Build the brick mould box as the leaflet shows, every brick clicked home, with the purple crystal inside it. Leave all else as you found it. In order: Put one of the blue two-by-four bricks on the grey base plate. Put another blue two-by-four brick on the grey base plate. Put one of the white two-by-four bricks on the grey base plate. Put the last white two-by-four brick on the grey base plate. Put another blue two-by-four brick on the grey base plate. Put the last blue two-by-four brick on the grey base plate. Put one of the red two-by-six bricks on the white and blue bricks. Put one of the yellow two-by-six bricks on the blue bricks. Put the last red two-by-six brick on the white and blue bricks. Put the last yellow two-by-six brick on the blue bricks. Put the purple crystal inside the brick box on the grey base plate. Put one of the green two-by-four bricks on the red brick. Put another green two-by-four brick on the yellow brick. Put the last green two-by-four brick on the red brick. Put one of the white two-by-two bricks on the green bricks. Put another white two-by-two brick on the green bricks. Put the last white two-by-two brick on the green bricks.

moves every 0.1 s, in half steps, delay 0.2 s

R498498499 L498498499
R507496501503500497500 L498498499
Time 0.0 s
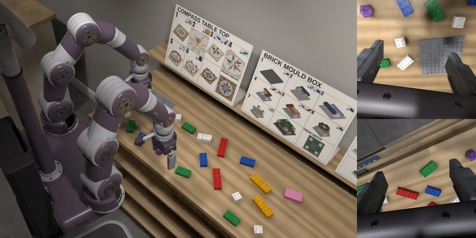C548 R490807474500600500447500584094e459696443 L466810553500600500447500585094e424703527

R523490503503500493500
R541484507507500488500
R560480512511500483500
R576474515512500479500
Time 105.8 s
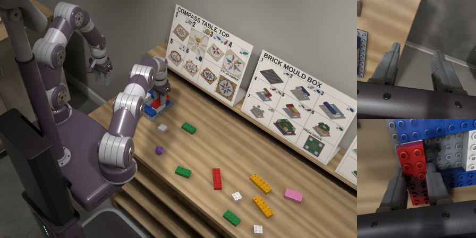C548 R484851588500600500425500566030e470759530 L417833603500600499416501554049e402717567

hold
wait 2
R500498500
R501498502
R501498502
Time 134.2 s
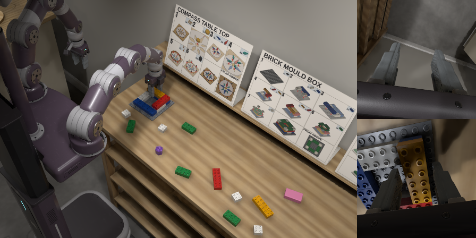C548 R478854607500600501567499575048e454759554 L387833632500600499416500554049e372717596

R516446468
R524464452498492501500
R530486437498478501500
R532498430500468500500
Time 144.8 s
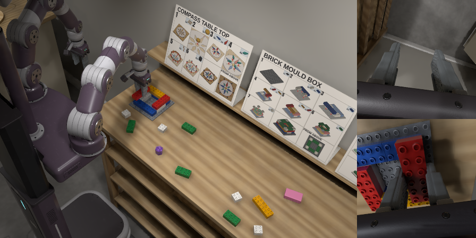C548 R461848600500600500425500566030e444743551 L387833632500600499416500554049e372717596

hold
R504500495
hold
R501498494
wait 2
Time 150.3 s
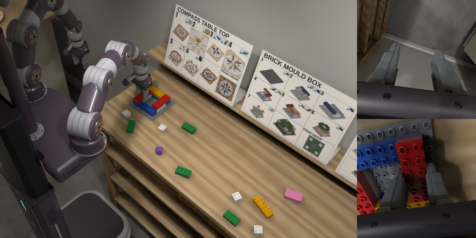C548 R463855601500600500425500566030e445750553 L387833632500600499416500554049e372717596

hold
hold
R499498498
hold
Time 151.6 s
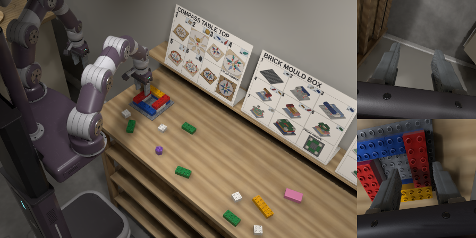C548 R464844600501600501425500567048e445742551 L387833632500600499416500554049e372717596

R570492434500530500500
R571496431500538500500
R569496430500540500500
R569498430499540498500
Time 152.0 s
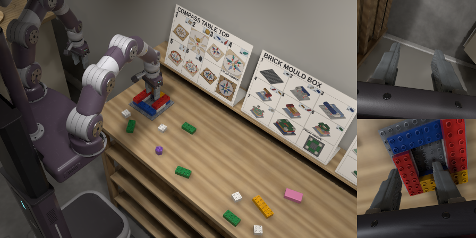C548 R478841588500600501437500578048e452736544 L387833632500600499416500554049e372717596

R572500430499540498500
R572502430497540500500
R569500432498540501500
R570500434500540500500
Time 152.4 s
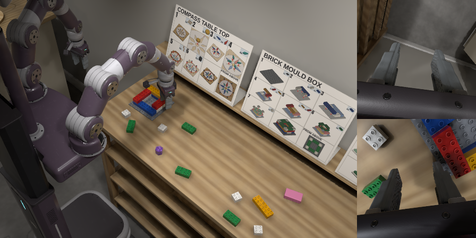C548 R493841573500600500463500593048e461734536 L387833632500600499416500554049e372717596

R572500433499538498500
R572502430499538498500
R572500430499540498500
R571500431499540498500
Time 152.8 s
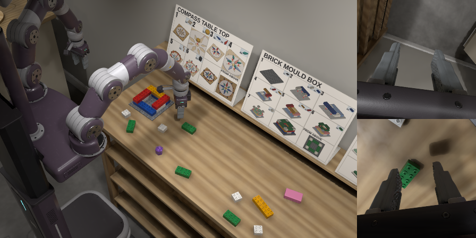C548 R509841560499600500491500600048e470734528 L387833632500600499416500554049e372717596

R571500431499540498500
R567502429500540497500
R559502422499538498500
R549506415499538498500
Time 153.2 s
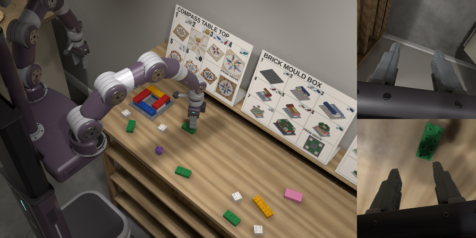C548 R524841545500600500521500598048e479737520 L387833632500600499416500554049e372717596

R542506413499540498500
R538508411500540500500
R538508411500538500500
R539508413499538498500
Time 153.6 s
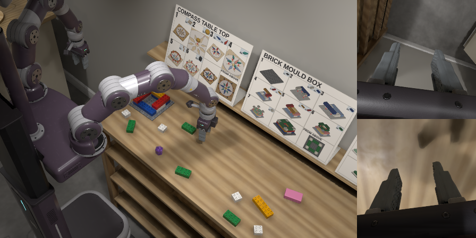C548 R535843528499600500548500588048e486739510 L387833632500600499416500554049e372717596

R540510414499540498500
R541508411499540498500
R538508408499538498500
R537508409499536498500
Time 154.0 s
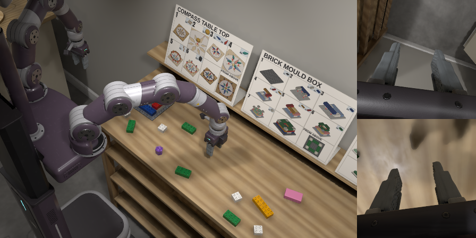C548 R544845509499600500571500570048e491743499 L387833632500600499416500554049e372717596

R540508414499530498500
R537508424499520498500
R533508435
R526504448
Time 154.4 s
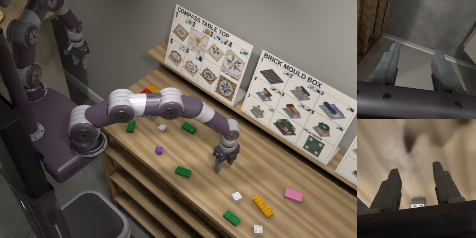C548 R554848488499600500587500550048e496752486 L387833632500600500416500554049e372717596

R517500462
R507498477
hold
hold
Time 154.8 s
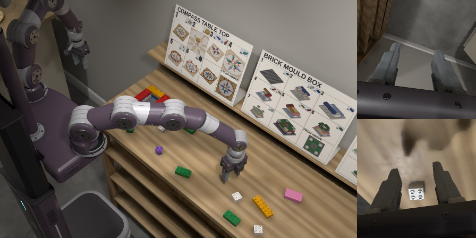C548 R558848480500600500587500549048e498756482 L387833632500600500416500554049e372717596

hold
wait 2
R497498502
hold
R496496501
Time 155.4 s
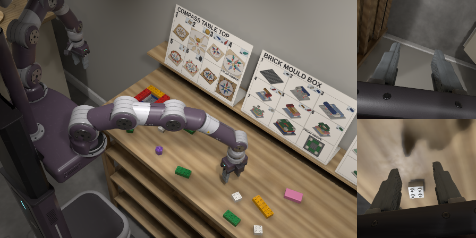C548 R559848480500600500587500549048e498757481 L387833632500600500416500554049e372717596

hold
hold
hold
B500495500
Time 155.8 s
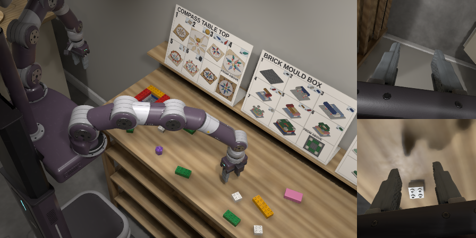C548 R558848480500600500587500549048e498756481 L387833632500600500416500554049e372717596

B500482500
B500467500
B500455500
B499447500
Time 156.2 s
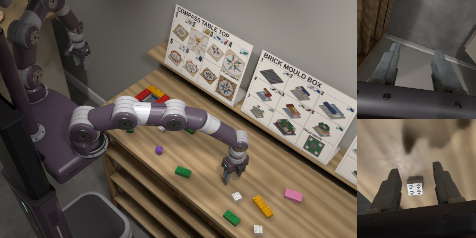C548 R561847478501600499587500549048e500756479 L389833630500600499416501554049e374717594

B499444501
B500447501
B500455500
B500467500
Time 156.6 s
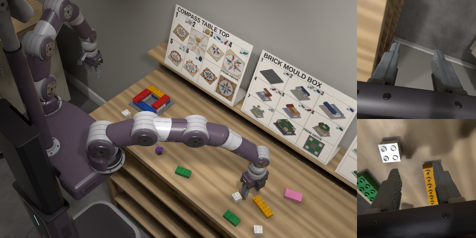C548 R580849459500600500587500549048e520756461 L409832610500600500416500554049e394717575

B500482500
hold
hold
hold
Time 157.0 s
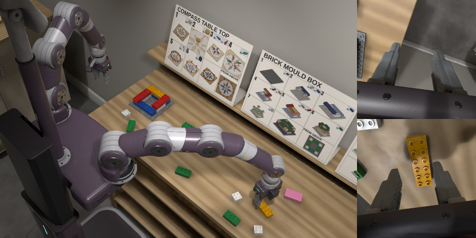C548 R587849452500600500587500549048e526756455 L416832604500600500416500554049e400718569

hold
hold
hold
hold
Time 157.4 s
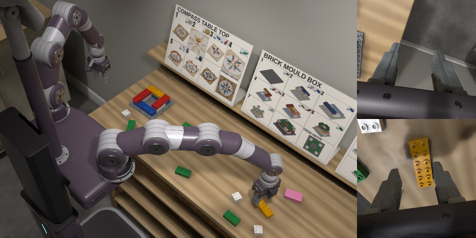C548 R586848453500600500587500549048e526756454 L415833605500600499416500554049e400717569

hold
R498502501500500500503
R500510500
R503520500
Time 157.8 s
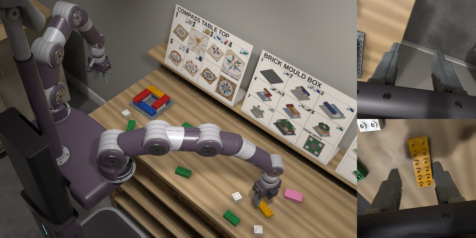C548 R586848453500600500587500549048e526756454 L415833605500600500416500554049e400717569

R506526501
R504530502
R504530502
R503528500
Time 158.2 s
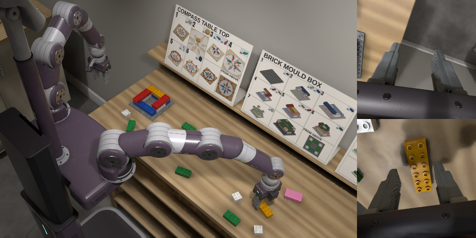C548 R588854453499600500587501549051e527763455 L415833605500600500416500554049e400717569

R500524500
R497518500
R497510500
R497504500
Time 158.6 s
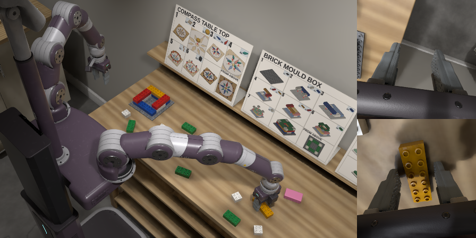C548 R588860453499600500587501549051e528768455 L415833605500600500416500554049e400717569

hold
hold
hold
R497498500500500500460
R497498500500500500460
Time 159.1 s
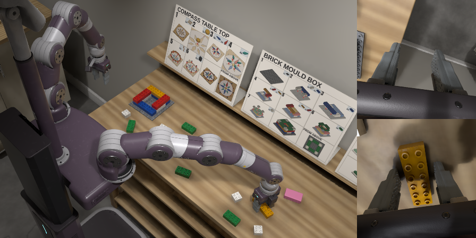C548 R588861453500600500587500549051e528770455 L415833605500600500416500554049e400717569

R497496500500500497460
hold
R497498500500500500500
hold
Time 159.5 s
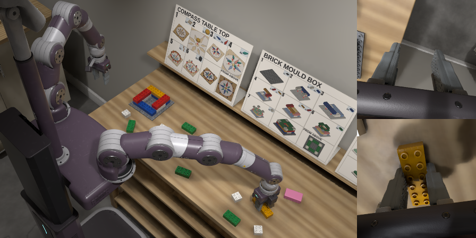C548 R588861453501600500587499549030e528769455 L415833605500600500416500554049e400717569

hold
hold
R496480501
R496460501
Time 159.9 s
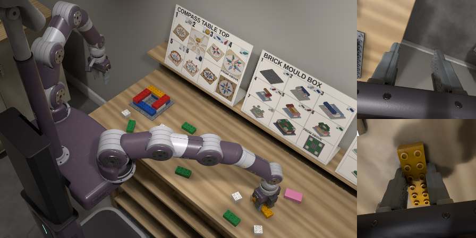C548 R588861453500600500587500549030e528769454 L415833605500600500416500554049e400717569

R495438504
R488430511
R467444533500498500500
R444466558501496502500
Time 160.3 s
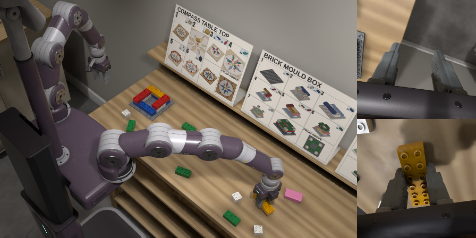C548 R588852454501600500587499549030e527762455 L415833604500600500416500554049e400717569

R430482570500494503500
R428490574500494503500
R430494576501494502500
R432494576501494502500
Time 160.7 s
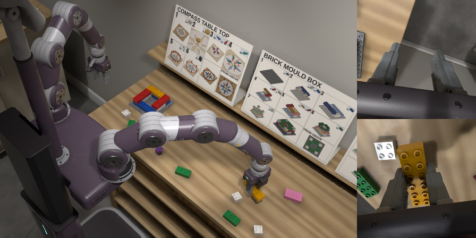C548 R576846466501600500585500552030e522747461 L415833605500600500416500554049e400717569

R432492576501494502500
R431490578501494502500
R431492578501494502500
R432492576501494502500
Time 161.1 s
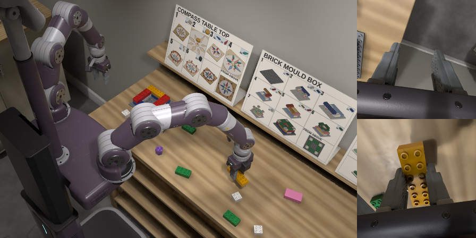C548 R562845482501600500583500556030e516738470 L415833605500600500416500554049e400717569

R433492574501494502500
R433494574500494500500
R431496575500494500500
R428496574501494502500
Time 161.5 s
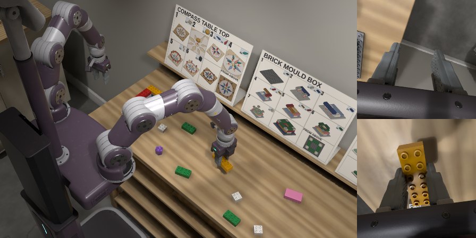C548 R548843498501600500580500559030e508732480 L415833605500600500416500554049e400717569

R430496576501494502500
R431496575501494502500
R433498574501494502500
R433500574501494502500
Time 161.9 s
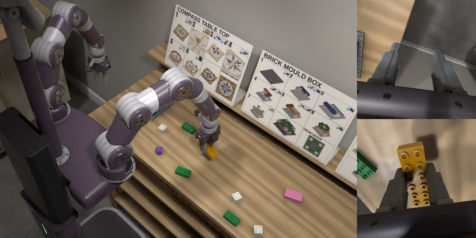C548 R533843514501600499578500563030e500729490 L415833605500600500416500554049e400717569

R433500574501494502500
R433500571503494500500
R433498574503494500500
R431496575501494502500
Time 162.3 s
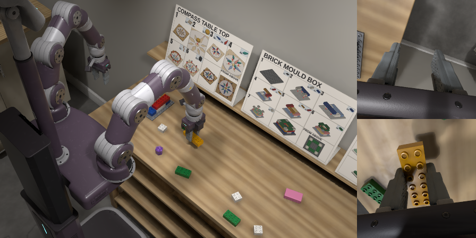C548 R519843529501600499575500566030e492728499 L415833605500600500416500554049e400717569

R430496576501494502500
R428498574501494502500
R428498574501494502500
R428496574503494500500
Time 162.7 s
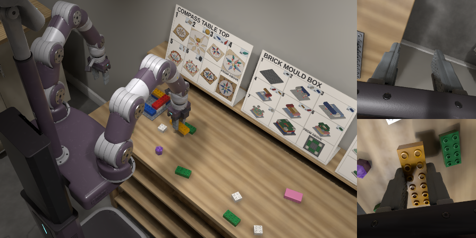C548 R504842545501600499572500569030e483729508 L415833605500600500416500554049e400717569

R428498574501494502500
R431498575501494502500
R433500574503494500500
R433500574503494500500
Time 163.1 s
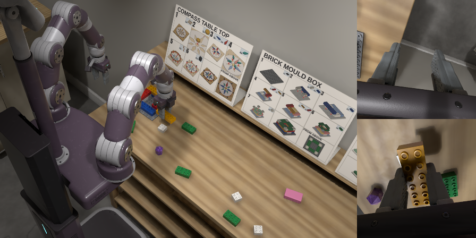C548 R487842563500600499569501573030e471734518 L415833605500600500416500554049e400717569

R433500574501494502500
R436500574
R443504564503498500500
R455510549
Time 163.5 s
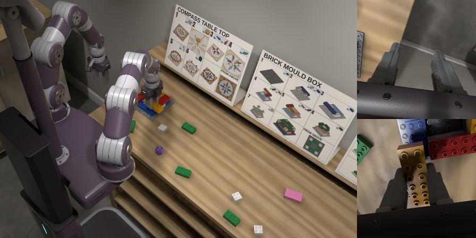C548 R474842576500600499566501575030e464739524 L415833605500600500416500554049e400717569

R473518528
R490524510
R498516501
hold
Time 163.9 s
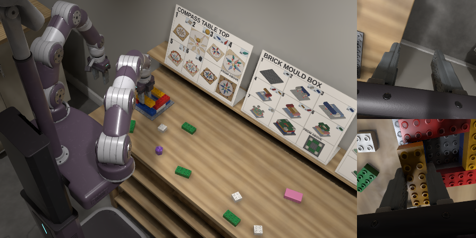C548 R466845585500600500566500575030e459747529 L415833605500600499416500554049e400717569

hold
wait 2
R500500497
R504500495
hold
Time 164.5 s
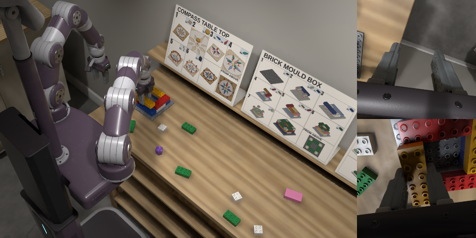C548 R466847586500600500566500575030e459748530 L415833605500600499416500554049e400717569

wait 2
R500498497
R504498495
R505500494498500501500
R504500495
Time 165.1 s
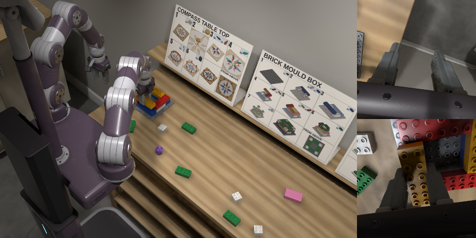C548 R466847585500600500566500575030e459748530 L415833605500600499416500554049e400717569

R502504496
R502508496
R500510497
R500510497
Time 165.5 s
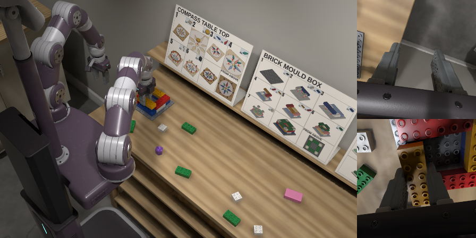C548 R467848585500600499566501575030e460749530 L415833605500600499416500554049e400717569

R499510498
R499508498
R499508498
R499508498
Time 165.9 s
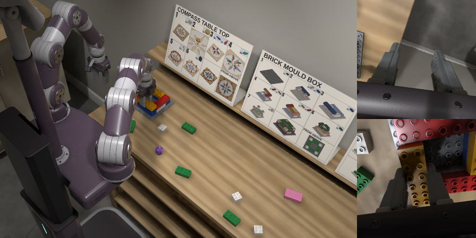C548 R467851585500600499566501575030e460751530 L415833605500600499416500554049e400717569

R499506498
R500502497
hold
hold
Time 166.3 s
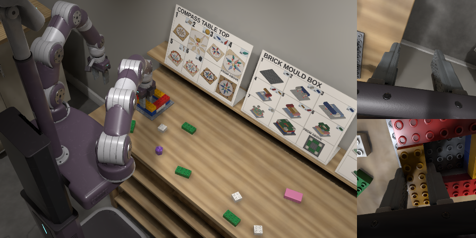C548 R467853585500600499566501575030e460753531 L415833605500600499416500554049e400717569

hold
R500500497500502500500
hold
R500500497
R500500497
